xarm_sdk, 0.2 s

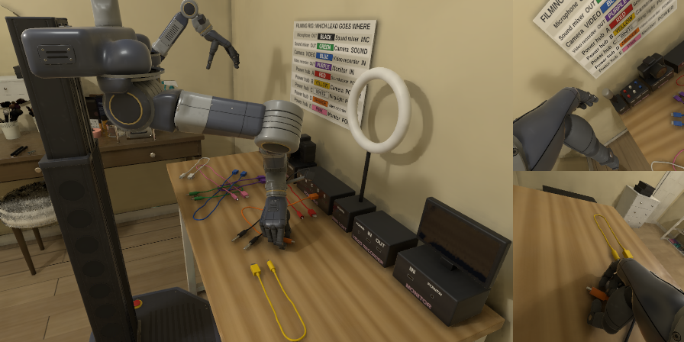R 426 -233 -4, 21 -15 -97, -58 -81 0, 14, tips 17 27 106, 17 67 108, 6 43 74, -10 40 67, -22 39 59. L 389 414 414, 0 0 -100, -100 0 0, 96, tips 15 12 123, 21 -106 124, 4 -106 125, -13 -107 122, -28 -104 102. Base. Camera 131 -900 567, 27 87 -43, 96 -29 0
right.set_servo_cartesian([426.2, -233.0, -4.1, 179.8, -15.0, -35.5])
right.set_gripper_position(120)
right.move_thumb(16.8, 26.8, 106.0)
right.move_index(17.4, 67.2, 107.9)
right.move_middle(6.4, 43.4, 74.5)
right.move_ring(-9.8, 40.4, 66.5)
right.move_little(-21.7, 39.4, 59.4)
left.set_servo_cartesian([389.3, 414.1, 413.8, 179.9, -0.1, -90.0])
left.set_gripper_position(850)
left.move_thumb(15.0, 12.0, 123.1)
left.move_index(21.1, -105.6, 124.2)
left.move_middle(4.0, -106.2, 125.3)
left.move_ring(-12.6, -106.9, 121.5)
left.move_little(-28.2, -104.4, 102.2)
base.move(0.0, 0.0, 0.0)

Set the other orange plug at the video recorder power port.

right.set_servo_cartesian([426.0, -233.0, -4.3, 179.8, -15.0, -35.5])
right.set_gripper_position(55)
right.move_thumb(17.7, 31.2, 106.5)
right.move_index(17.9, 62.7, 107.9)
right.move_middle(5.6, 43.4, 74.1)
right.move_ring(-9.9, 40.4, 66.7)
right.move_little(-21.0, 39.4, 58.7)
left.set_servo_cartesian([389.3, 414.0, 413.9, 180.0, -0.1, -90.0])
base.move(-0.1, 0.1, 0.0)
